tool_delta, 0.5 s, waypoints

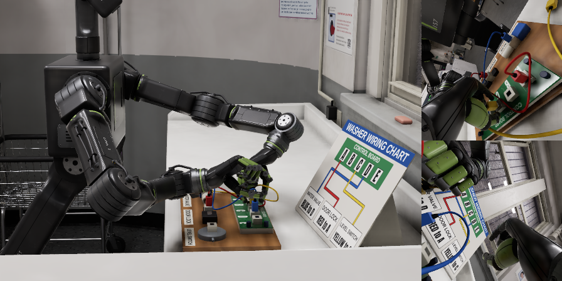R 131 474 1593, 86 36 -37, 49 -79 36, 17, tips 15 24 125, 16 69 126, 6 44 74, -10 40 66, -22 39 60. L 118 558 1758, 2 92 -39, 100 0 6, 17, tips 15 -24 124, 15 -69 126, 6 -44 74, -10 -40 66, -21 -39 60. Base. Camera 1478, 0 22 98, 100 0 0

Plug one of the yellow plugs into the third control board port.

R500500500t500500500i500501500m500500500r500500500l500500500 L498498491499502500499t500500500i500499500m500500500r500500501l500500500 B500500500
